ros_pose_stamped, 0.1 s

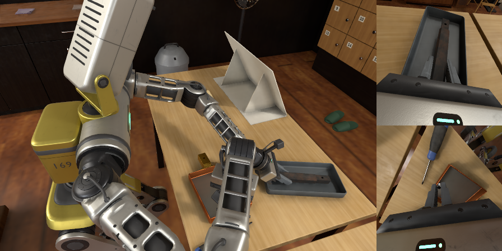R 363 -208 113, 0 0 -100, -84 54 0, 10. L 617 -100 21, 78 -20 -60, -24 -97 0, 29. Base. Camera 177 -550 732, 14 73 -67, 98 -18 1
right_pose: {position: {x: 0.3631, y: -0.2078, z: 0.1127}, orientation: {x: 0.477, y: -0.879, z: 0.001, w: 0.001}}
right_gripper: {position: 0.0100}
left_pose: {position: {x: 0.6169, y: -0.1002, z: 0.0213}, orientation: {x: 0.888, y: -0.109, z: 0.444, w: 0.056}}
left_gripper: {position: 0.0292}
base: {forward: 0.0000, left: 0.0000, turn_left: 0.000}

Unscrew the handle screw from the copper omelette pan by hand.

right_gripper: {position: 0.0071}
left_pose: {position: {x: 0.6169, y: -0.1002, z: 0.0173}, orientation: {x: 0.888, y: -0.109, z: 0.444, w: 0.056}}
left_gripper: {position: 0.0000}
base: {forward: -0.0001, left: 0.0000, turn_left: 0.000}
